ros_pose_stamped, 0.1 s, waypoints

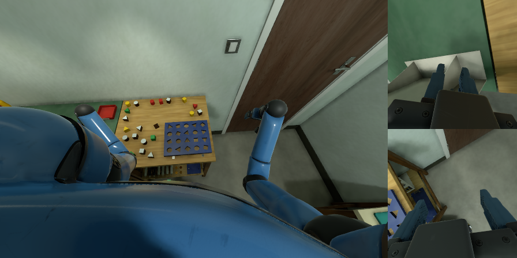R 586 -215 1030, 43 0 -90, 0 -100 0, 94. L 304 714 942, -11 44 -89, -22 -89 -41, 28. Base. Camera 95 17 1636, 48 13 -87, 25 -97 0
right_pose: {position: {x: 0.5863, y: -0.2147, z: 1.0297}, orientation: {x: 0.975, y: 0.000, z: 0.222, w: 0.002}}
right_gripper: {position: 0.0940}
left_pose: {position: {x: 0.3043, y: 0.7136, z: 0.9420}, orientation: {x: -0.968, y: 0.096, z: 0.077, w: 0.218}}
left_gripper: {position: 0.0284}
base: {forward: 0.0000, left: 0.0000, turn_left: 0.000}

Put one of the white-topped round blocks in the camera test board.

right_pose: {position: {x: 0.5860, y: -0.2147, z: 1.0294}, orientation: {x: 0.975, y: 0.000, z: 0.222, w: 0.002}}
left_pose: {position: {x: 0.3042, y: 0.7136, z: 0.9420}, orientation: {x: -0.969, y: 0.096, z: 0.074, w: 0.216}}
base: {forward: -0.0017, left: 0.0065, turn_left: 0.004}
